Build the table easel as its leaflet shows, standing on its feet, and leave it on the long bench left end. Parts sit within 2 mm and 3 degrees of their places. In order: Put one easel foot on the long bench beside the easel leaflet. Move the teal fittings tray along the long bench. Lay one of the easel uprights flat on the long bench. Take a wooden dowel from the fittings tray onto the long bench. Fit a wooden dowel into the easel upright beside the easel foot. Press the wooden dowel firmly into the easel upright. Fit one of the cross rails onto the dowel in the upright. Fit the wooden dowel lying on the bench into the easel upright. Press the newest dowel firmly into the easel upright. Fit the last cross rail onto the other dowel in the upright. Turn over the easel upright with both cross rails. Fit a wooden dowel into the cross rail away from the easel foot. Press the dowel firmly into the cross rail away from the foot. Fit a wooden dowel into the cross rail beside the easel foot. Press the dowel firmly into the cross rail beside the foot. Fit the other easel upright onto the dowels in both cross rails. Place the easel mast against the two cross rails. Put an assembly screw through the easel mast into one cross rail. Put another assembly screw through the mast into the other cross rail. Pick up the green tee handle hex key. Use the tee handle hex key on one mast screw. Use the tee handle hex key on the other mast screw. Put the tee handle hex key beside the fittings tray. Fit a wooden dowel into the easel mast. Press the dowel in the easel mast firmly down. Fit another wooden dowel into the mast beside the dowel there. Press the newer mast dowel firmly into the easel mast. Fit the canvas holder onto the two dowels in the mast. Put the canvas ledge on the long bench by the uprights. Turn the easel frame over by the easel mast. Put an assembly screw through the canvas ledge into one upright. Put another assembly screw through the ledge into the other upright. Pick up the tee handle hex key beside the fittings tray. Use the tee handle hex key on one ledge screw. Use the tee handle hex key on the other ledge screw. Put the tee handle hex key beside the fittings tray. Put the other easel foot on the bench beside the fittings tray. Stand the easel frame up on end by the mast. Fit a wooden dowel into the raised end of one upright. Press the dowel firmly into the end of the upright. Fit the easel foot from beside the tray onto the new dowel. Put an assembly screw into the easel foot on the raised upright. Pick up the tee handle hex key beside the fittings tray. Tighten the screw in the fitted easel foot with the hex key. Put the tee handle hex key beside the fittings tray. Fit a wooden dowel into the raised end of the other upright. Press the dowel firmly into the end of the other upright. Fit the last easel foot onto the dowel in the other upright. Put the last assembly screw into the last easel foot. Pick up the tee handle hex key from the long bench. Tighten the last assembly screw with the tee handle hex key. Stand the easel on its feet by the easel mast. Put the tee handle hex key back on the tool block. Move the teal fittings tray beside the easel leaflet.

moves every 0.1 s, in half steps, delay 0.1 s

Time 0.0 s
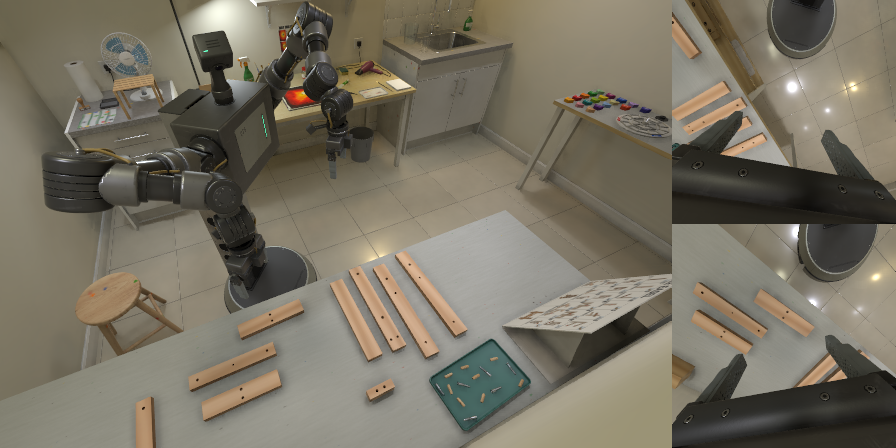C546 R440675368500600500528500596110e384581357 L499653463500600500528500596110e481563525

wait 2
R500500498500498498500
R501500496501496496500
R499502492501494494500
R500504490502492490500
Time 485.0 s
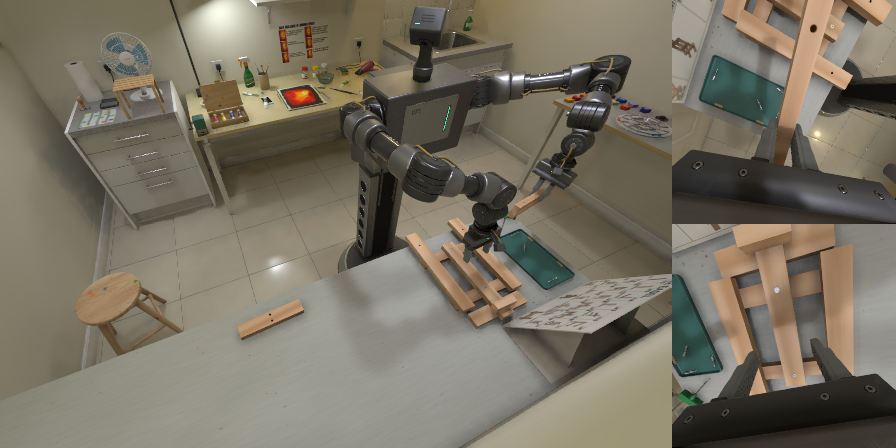C546 R618714410509600499409508460072e554617402 L676682453486599496445496584019e718598505

R499570504500504512500 L557508535506528477500
R498544502 L531502518504516487500
R498522500500500502500
hold
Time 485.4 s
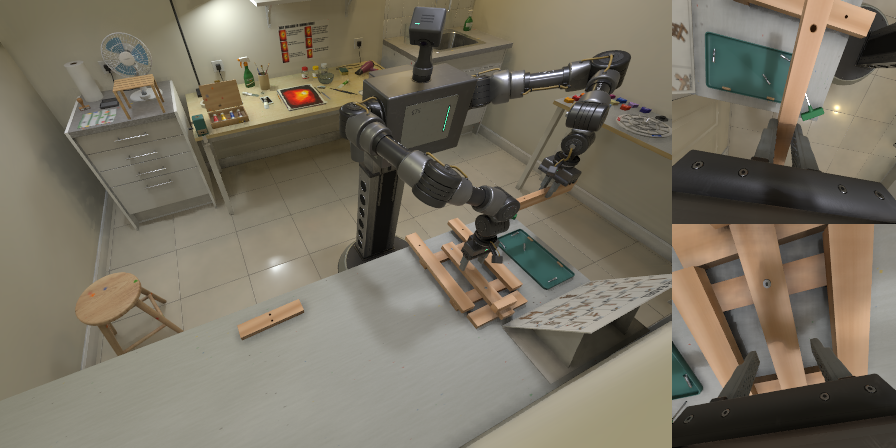C546 R618726411500600500407500462072e564627407 L687684459500600500461499592019e718596507

hold
hold
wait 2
R498498500
hold
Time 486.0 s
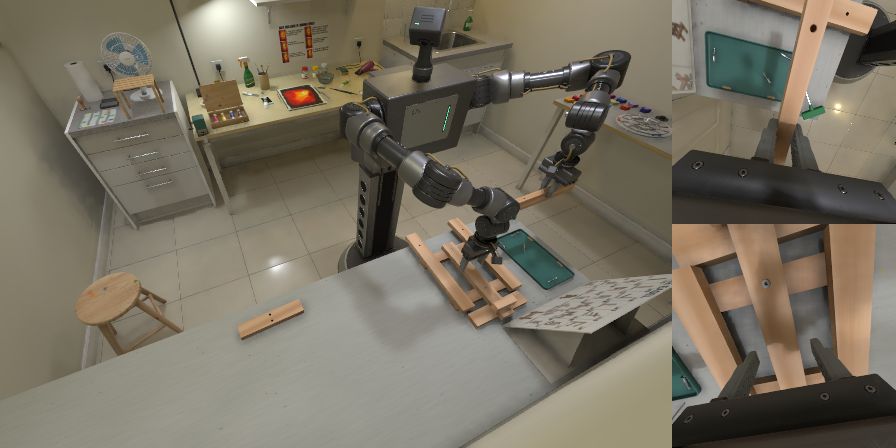C546 R618727411500600500407500462072e564628407 L687684459500600501461500592019e718596507

hold
hold
R502514502500500500503
R503528505
R505538507
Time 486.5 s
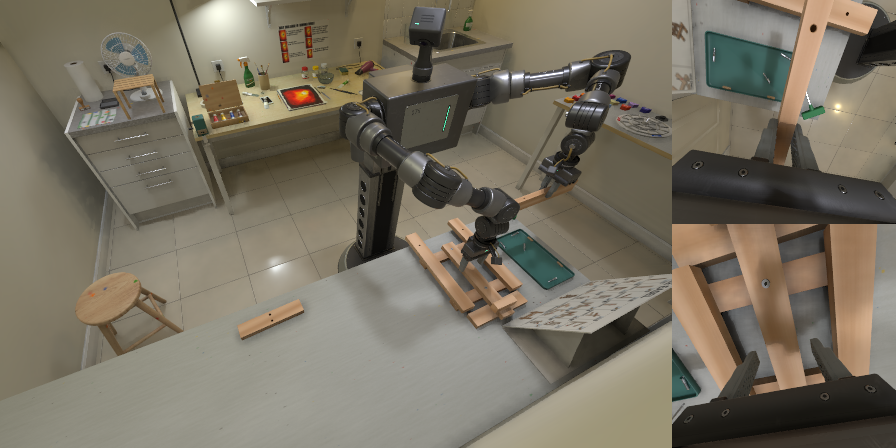C546 R618729411500600500407500462075e565630408 L687684459500600501461500592019e718596507

R503540505498500500495
R502534502
R500524502
hold
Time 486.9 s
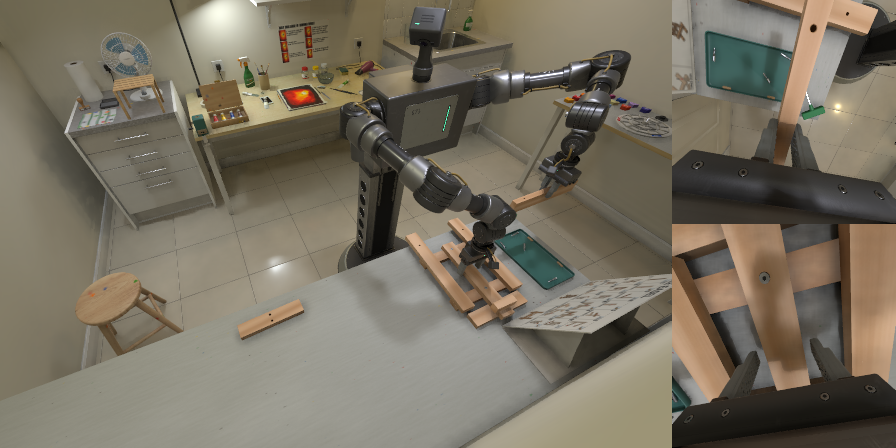C546 R619736412500600500407500462070e566635409 L687684459500600501461500592019e718596507

hold
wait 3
R498500500500500500460
R498500500500500500460
R500500500500500500460
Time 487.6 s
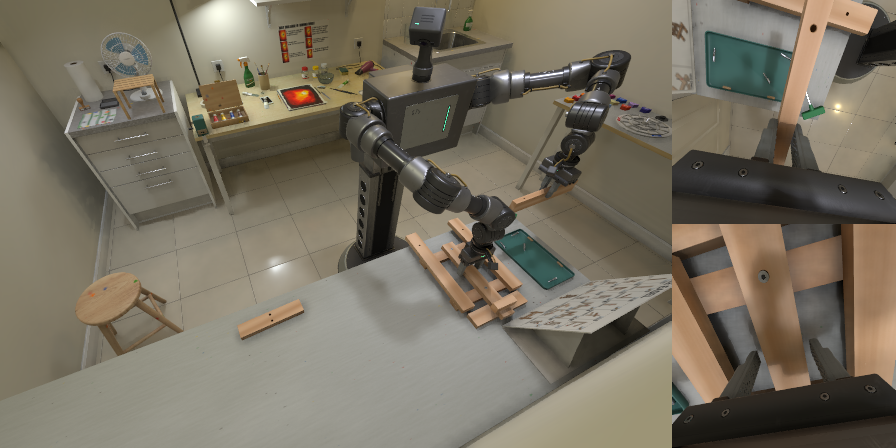C546 R619736412500600500407500462054e566635409 L687684459500600501461500592019e718596507

R500500500500500500460
R502500500500498500490
R502500500500500500490
R502494500500500500490
R500486500
R500468500
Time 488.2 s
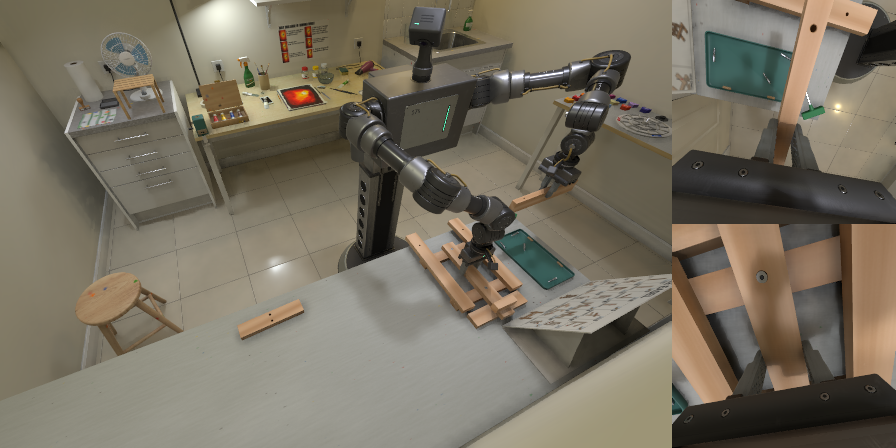C546 R618736412500600500407500462048e566635409 L687684459500600501461500592019e718596507

R500448500500500498500
R496428501503498492500
R488412498507498485500
R479402492512500476500e408436449 L498498502
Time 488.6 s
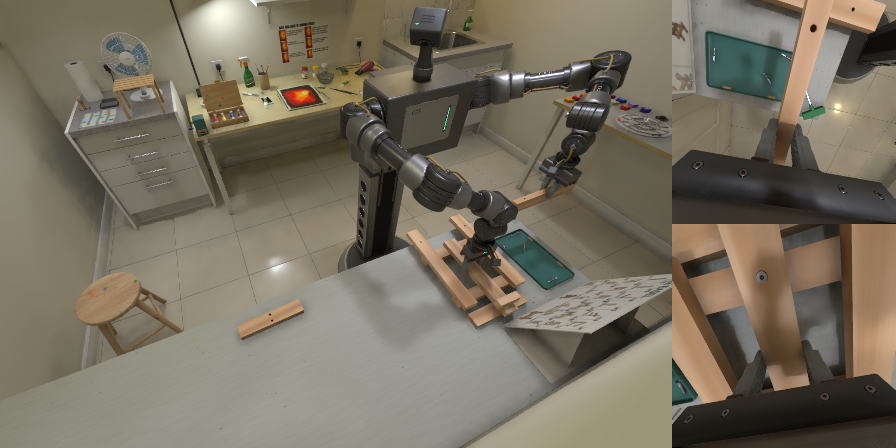C546 R619729412502600500408502462048e564630407 L687684459500600501461499592019e718596507

R468394488517500464500
R458394484520498457500
R454396484521498451500
R453406481523500451500
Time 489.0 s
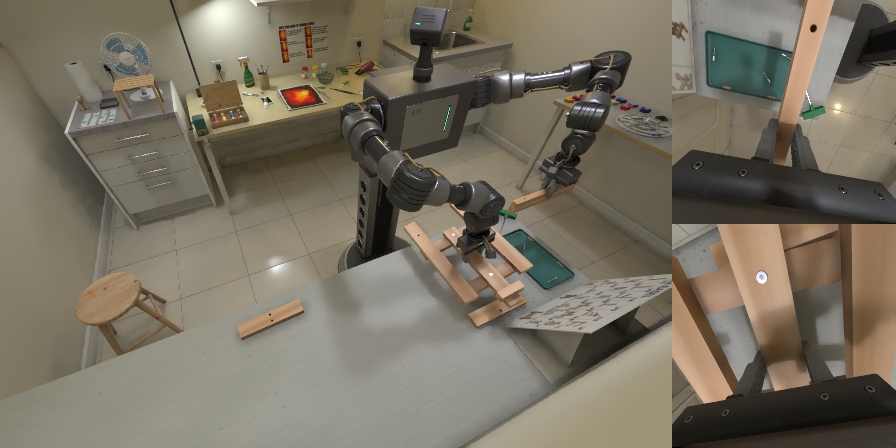C546 R612707409528595511412530462048e531619394 L687684458500600501461499592019e718596507

R453416479523500449500
R453426479523500449500 L496500501
R453432479521502449500 L490502500
R453436479521502449500 L470508497
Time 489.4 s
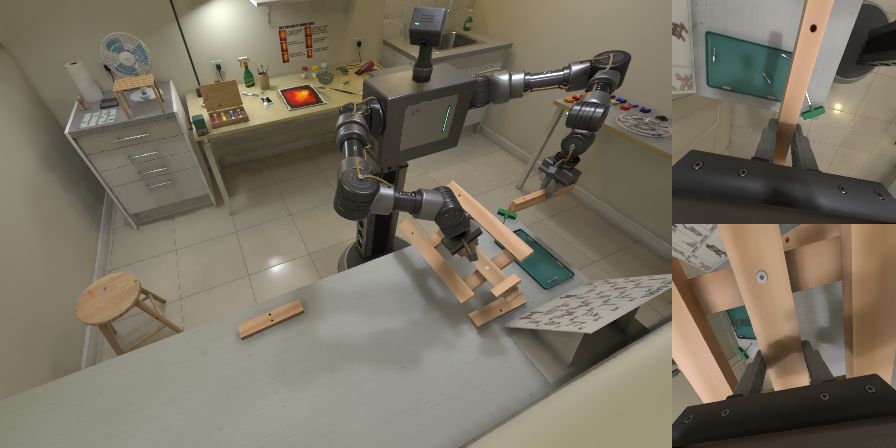C546 R603693405558578526429563469048e498625394 L686684458500600501461499592019e717596506

R451438477521502449500 L442520496
R450436475523502449500e392538538 L414530493
R448436474523502451500e410534537 L396538492
R448436474521500451500e424536537 L386542492
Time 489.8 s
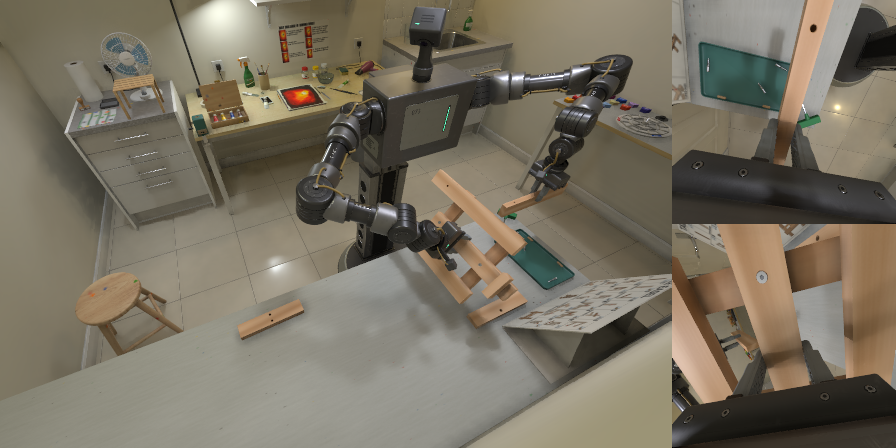C546 R595682401578553534452585479048e481632399 L677688457500600501461500592019e715597499

R446438474519500451500e432542541 L379546493
R448440474519502453500e445542537 L377546492
R449444479518502456500e458542533 L379544493
R460454485514500466500e471534525 L379544493
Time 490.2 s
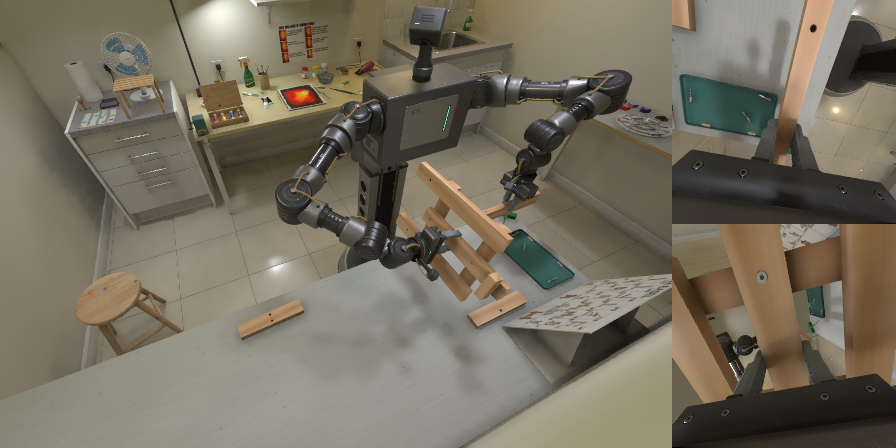C546 R583669395591515539486599494048e465642408 L650699455501600501461500592019e698603473

R475470491508500479500e485518514 L386544492
R490484498504502489500 L385548494
L383548493
R501494504502500498500 L381548493
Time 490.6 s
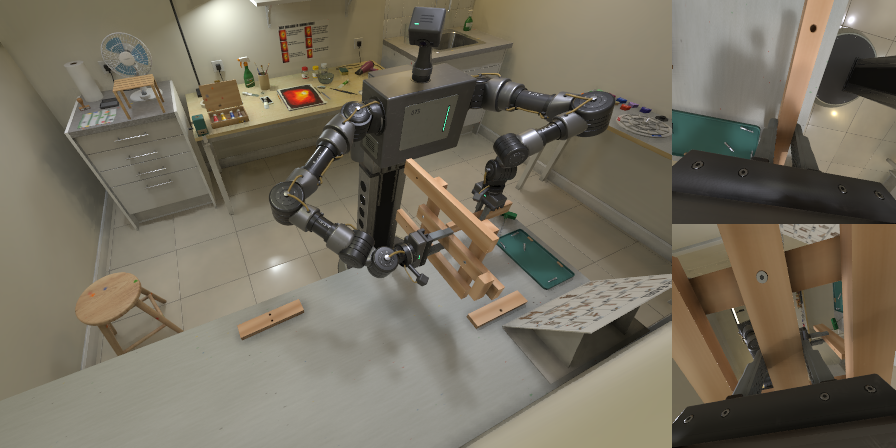C546 R578665393592501539500600499048e463644410 L627708453500600501461499592019e677612456

L385548494e386546447
L399550496e401544460
L419550496
R501494504503500496500 L445552498
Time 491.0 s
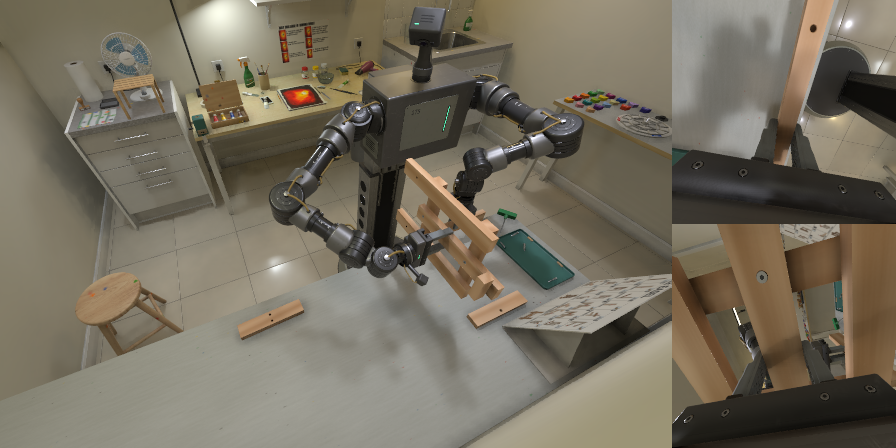C546 R578665393592501539500600500048e463644410 L605719451500600501461499592019e657622447

L472554499
L488552500
L496548501
L497538504
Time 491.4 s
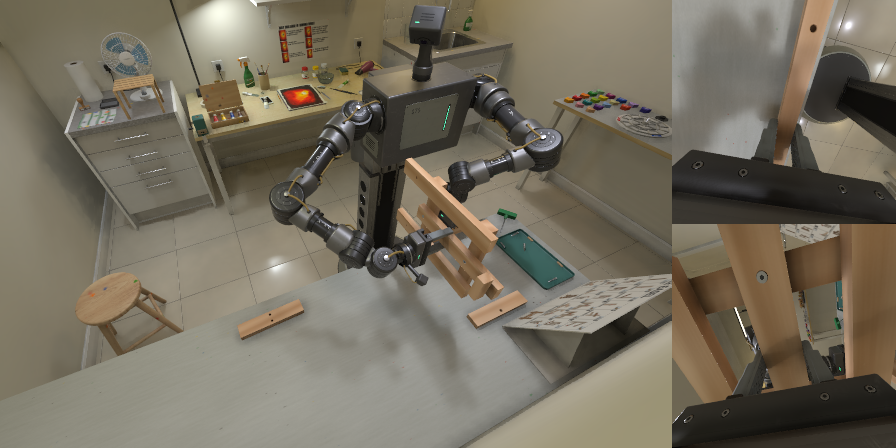C546 R578665393592499539500600500048e463644410 L599730450500600501461499592019e652631446

L500526502498500500500
L500514502
hold
hold
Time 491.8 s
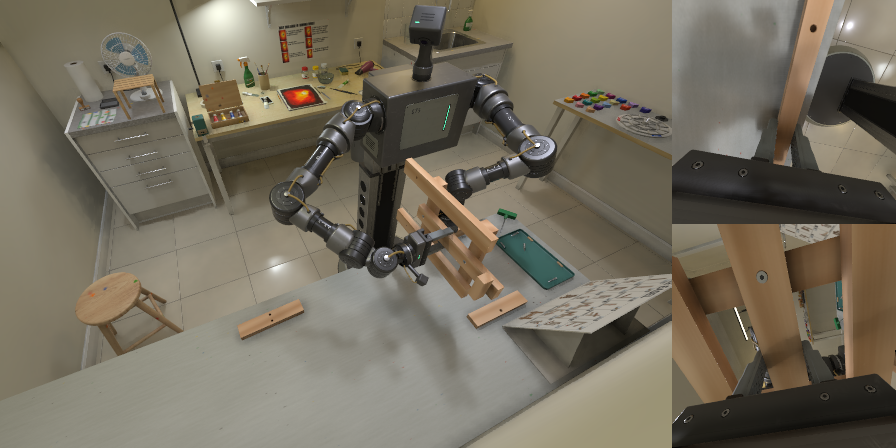C546 R578665393592499539500600500048e463644410 L599735450500600500461500592019e651635447

L502500502
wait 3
R501494504 L502500502
R503494505
hold
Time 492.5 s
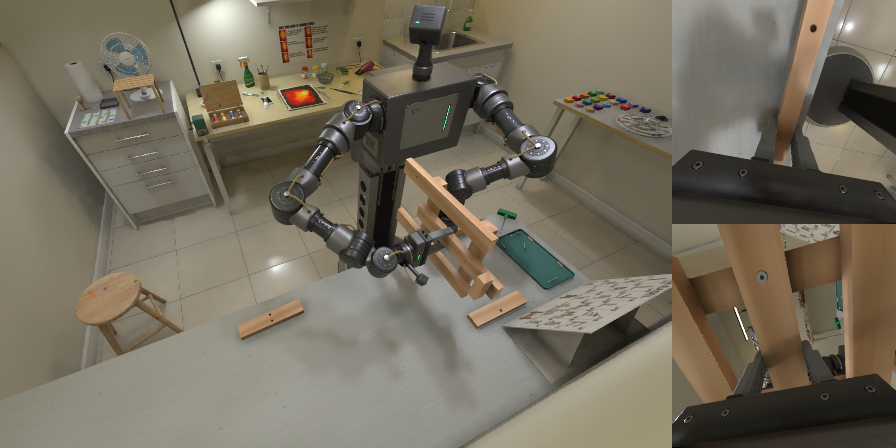C546 R578665393592499539500600500048e463644410 L599735451500600500461500592019e652635447

L502500502
hold
hold
L502500502500500500538
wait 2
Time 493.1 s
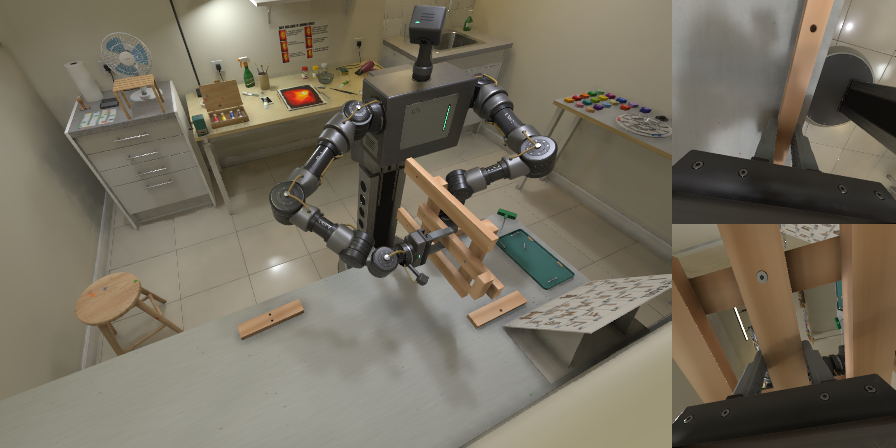C546 R578665393592499539500600500048e463644410 L600735451500600500461500592025e652635447

hold
hold
hold
L500494502
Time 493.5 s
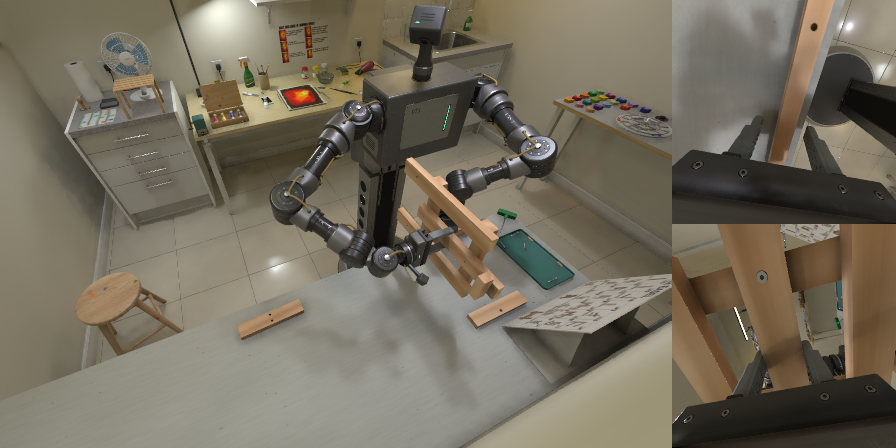C546 R578665393592499539500600500048e463644410 L600735451500600500461500592057e652635447

L500484502
L502466500
L504448499502498502500
L507436493505492509500
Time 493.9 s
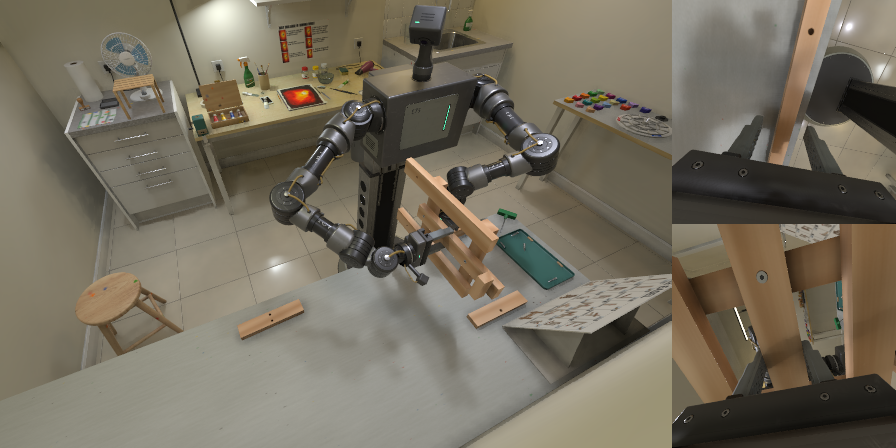C546 R578665393592499539500600500048e463644410 L600729450499600500460499592057e653630447

L514434488509484520500
L519436485513476531500
L524436480515470541500
L526438478518466546500
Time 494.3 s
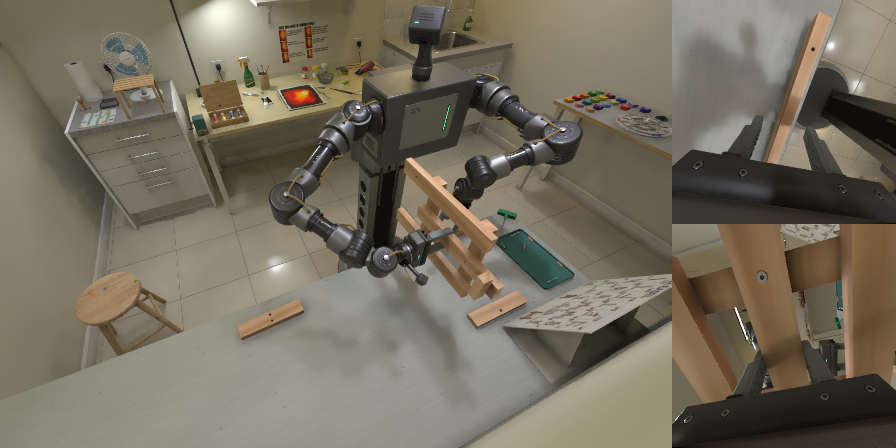C546 R578665393592499539500600500048e463644410 L603716447480598506449484584057e672625453

L527436476518466546500
L523436474518466546500
L521436471518466546500
L522436469518464546500
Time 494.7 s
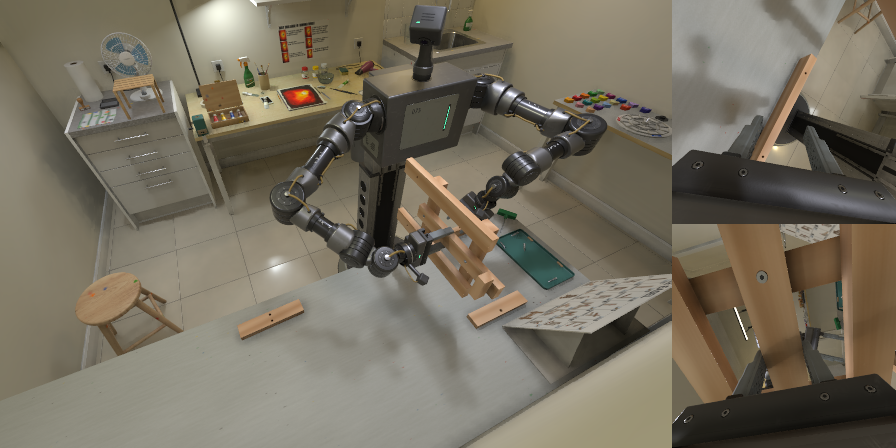C546 R579665393592499539500600500048e463644410 L607705443453588510440460570057e690626463

L524436470518464546500e571524568
R502494502 L524434470518464548500
R505492505 L526434468518466548500
R519490509 L526432468518466546500
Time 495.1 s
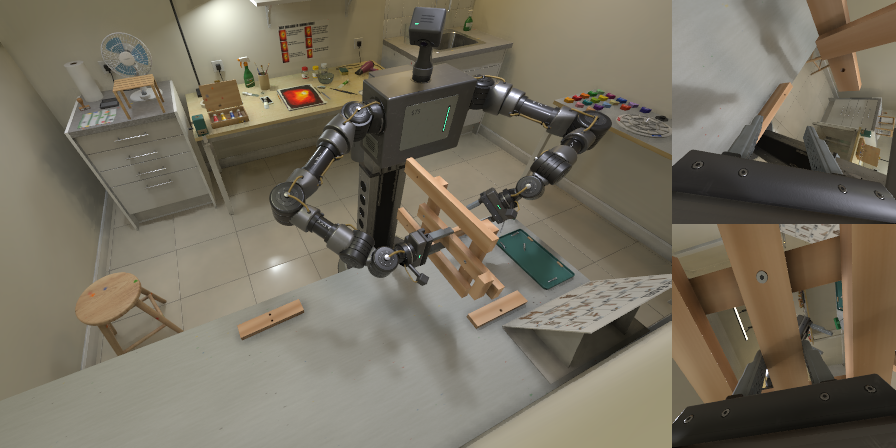C546 R579664393592500539500600500048e463645410 L613690435423564503444431546057e707633481

R544490518 L528432468518466546500
R571486525 L528432468518464546500
R598482534 L531432465518464548500
R611476538500498498500 L533432463518464548500
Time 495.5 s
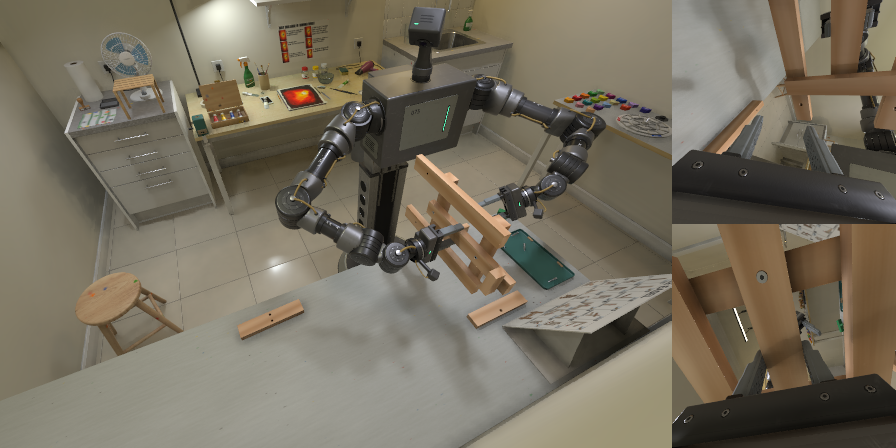C546 R591663398592500539500600500048e471647406 L619677428408538489461411524057e714641494

R615474539e584506464 L533430463518466548500
R609474540e587502467 L533432463518466546500
R599476538e580504474 L533436465519466544500
R576480530498500498500e562506483 L528448470516472537500
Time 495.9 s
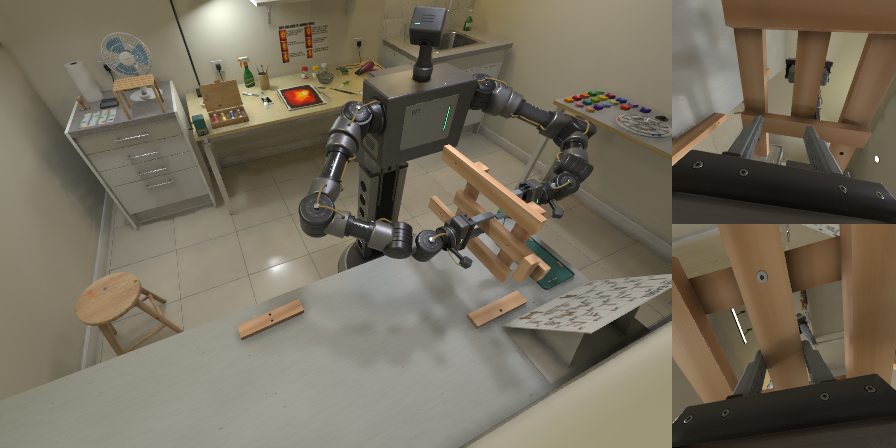C546 R613659405592500540500600500048e487648400 L626663421405512470486401507057e717650504

R549484519e543504489 L518460479511478528500
R523488508e525502494 L506476487505488517500
R506492503e506502499 L499490494503494509500
Re502502500
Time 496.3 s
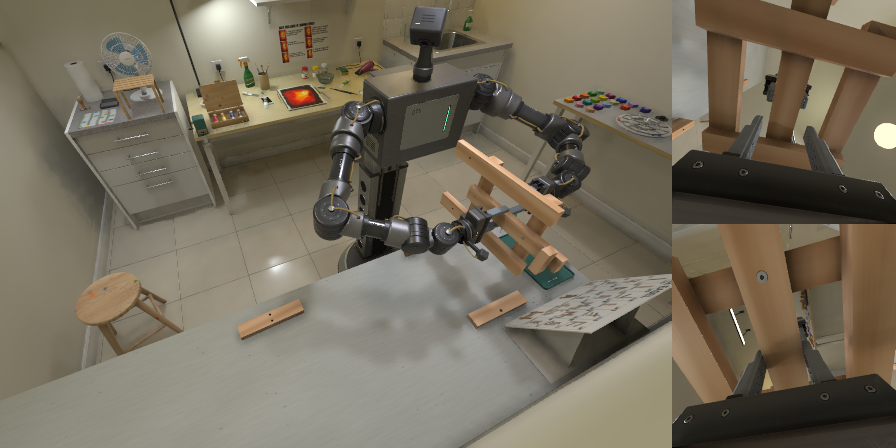C546 R620658407592500540500600499048e493649398 L629658418408501461499400501057e717654507

hold
hold
hold
hold
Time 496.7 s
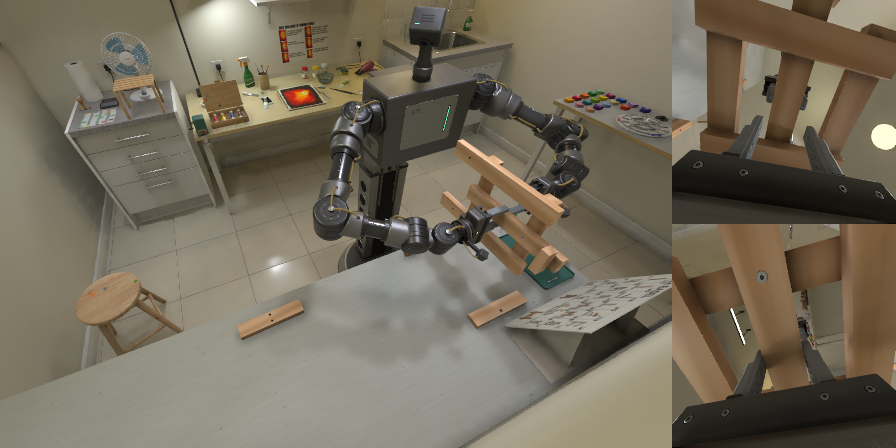C546 R620658407592500539500600499048e493649398 L629658418408500460500400501057e717654507

L498498502
R498496502 L496498501
R498496502
hold
hold
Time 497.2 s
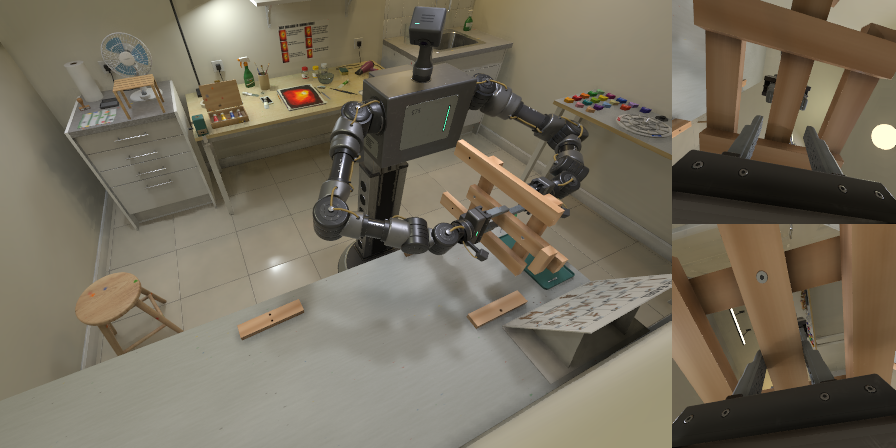C546 R620658407592500540501600499048e493649398 L628658417408500460500400501057e717654507

L492498501
L482498497
L467500490
L454502484498500498500
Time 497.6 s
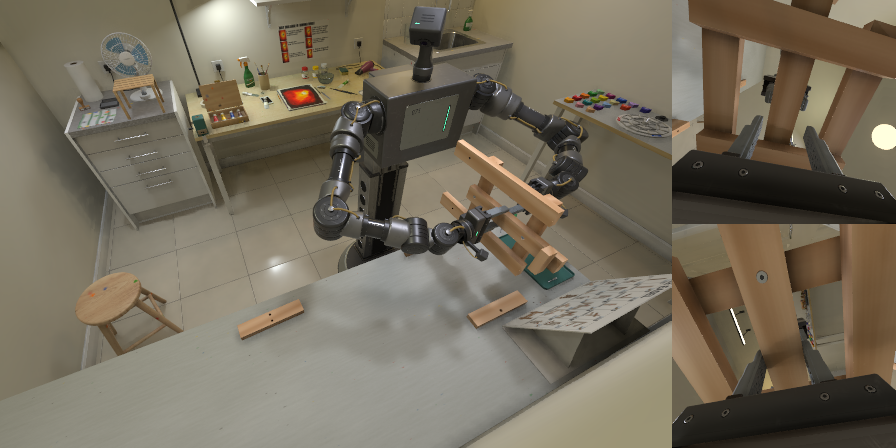C546 R620658407592500539500600499048e493649398 L626658417408500460500400501057e716655506

L448502483
L448502483
L459500489
R500494502 L473500493
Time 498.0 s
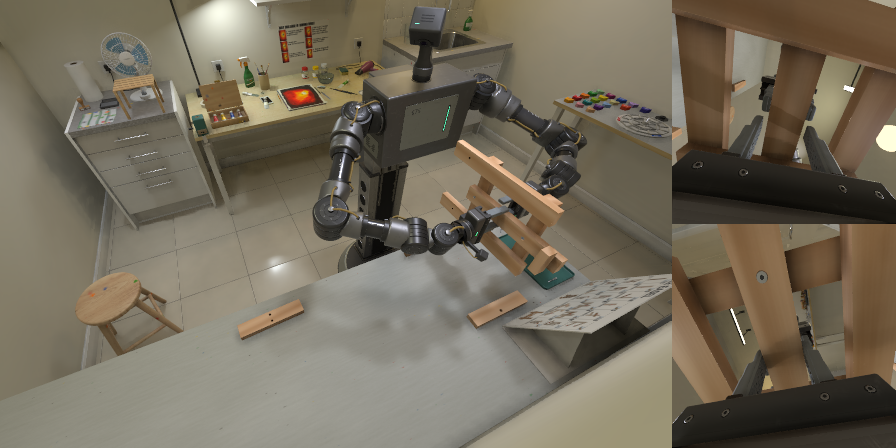C546 R620658407592500539501600499048e493649398 L616659413408501461499400501057e711657497

Le497496491
L496500501
hold
hold
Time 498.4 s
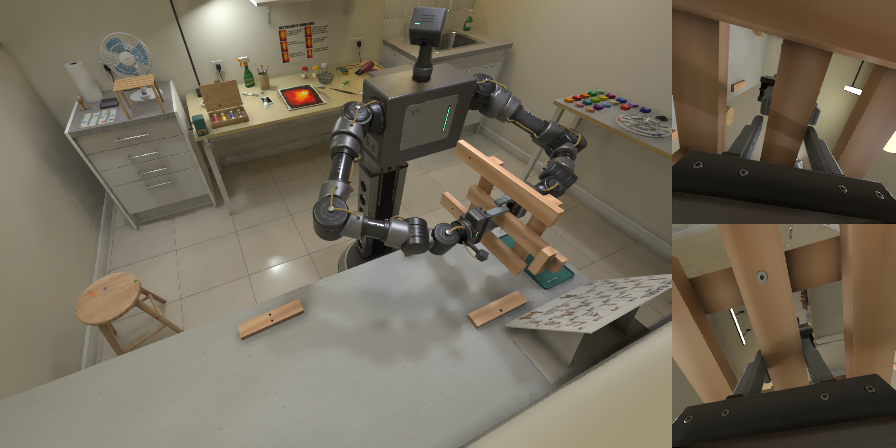C546 R620658407592500539500600499048e493649398 L614659412408501460499400501057e711657496

L500498502500498500460
L500498502500498500460
L500498502500500500460
hold
L498500502500500500490
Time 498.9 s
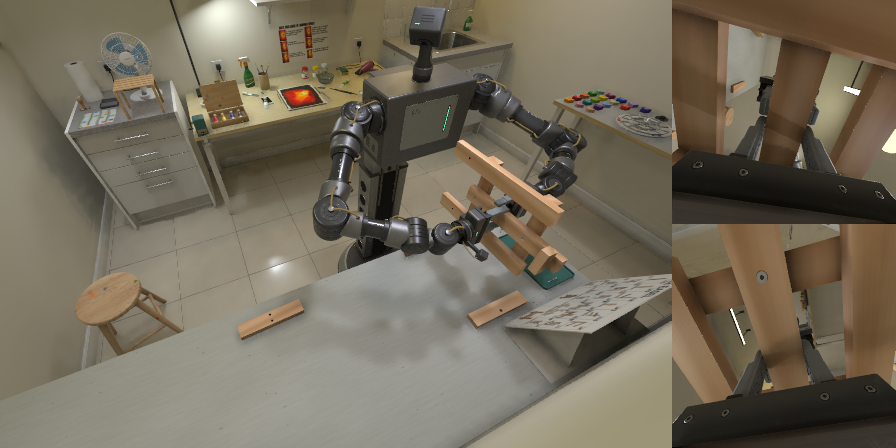C546 R620658407592500539500600499048e493649398 L614658412408500460499400501048e711657496

L497500504500500500490
L499500504500500500490
R500492502502500498500
L500500502
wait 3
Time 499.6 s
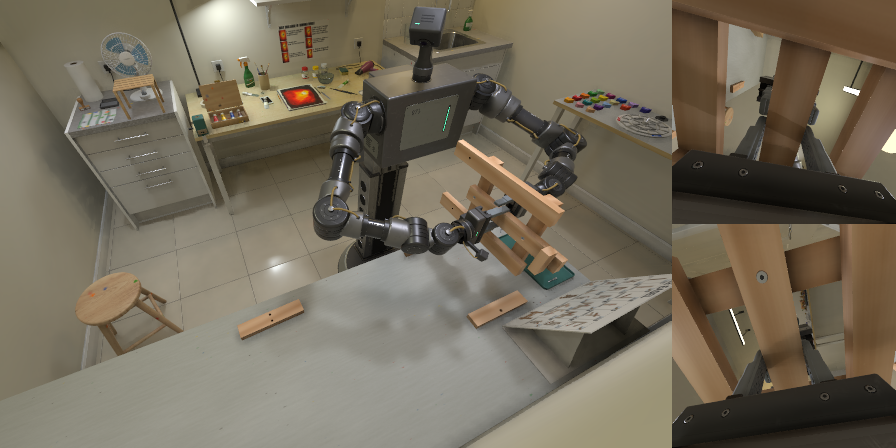C546 R620658407592500539500600499048e493649398 L614658412408500460499400501048e711657496

hold
R500496502500500500523
hold
hold
hold
